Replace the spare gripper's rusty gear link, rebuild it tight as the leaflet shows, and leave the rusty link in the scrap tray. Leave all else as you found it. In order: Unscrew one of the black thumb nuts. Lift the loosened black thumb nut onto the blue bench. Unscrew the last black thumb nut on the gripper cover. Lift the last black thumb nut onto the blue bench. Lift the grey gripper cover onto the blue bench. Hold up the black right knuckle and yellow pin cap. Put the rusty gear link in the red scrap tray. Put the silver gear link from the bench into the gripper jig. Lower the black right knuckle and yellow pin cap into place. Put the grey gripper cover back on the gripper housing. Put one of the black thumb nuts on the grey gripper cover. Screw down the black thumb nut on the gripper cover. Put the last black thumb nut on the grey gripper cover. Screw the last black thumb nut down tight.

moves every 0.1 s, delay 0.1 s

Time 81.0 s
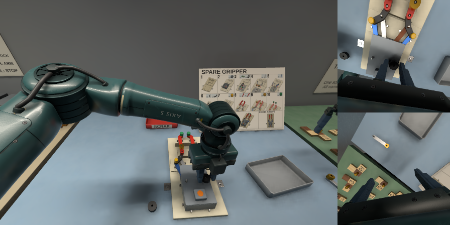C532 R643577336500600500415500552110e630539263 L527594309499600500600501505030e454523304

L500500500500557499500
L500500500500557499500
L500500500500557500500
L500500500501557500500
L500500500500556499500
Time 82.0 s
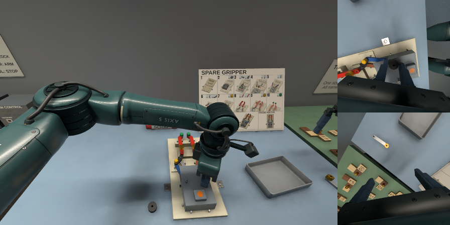C532 R643578336500600500415500552110e630539263 L526595309499600500449500414030e452531306

L500500500500557499500
L500500500500556500500
L500500500500556500500
L500500500500543500500
L500500500500521500500
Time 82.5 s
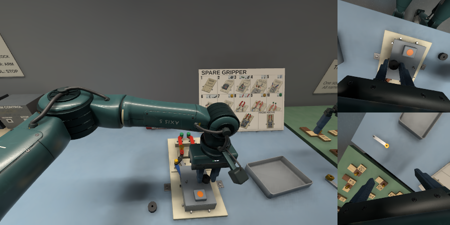C532 R643578336500600500415500552110e630539263 L527595309499600500400499502030e452534306

hold
hold
L500500500500500500500
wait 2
L500500500500500500470
hold
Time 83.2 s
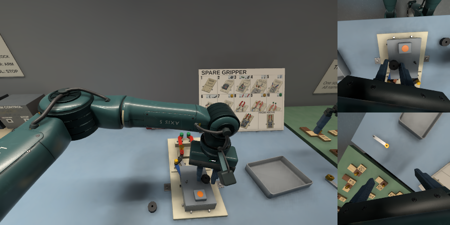C532 R643578336500600500415500552110e630539263 L527595309499600500402499521030e452534306

hold
hold
L500500500500486500500
L500500500500463500500
L500500500500447500500
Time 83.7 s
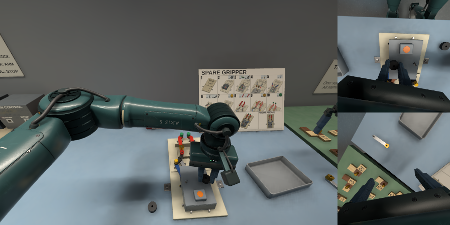C532 R643578336500600500415500552110e630539263 L527595309499600500401499513023e452534306

L500500500500443500500
L500500500500442501500
L500500500500442501500
L499500500500442501500e501493499
L499500500500441501500
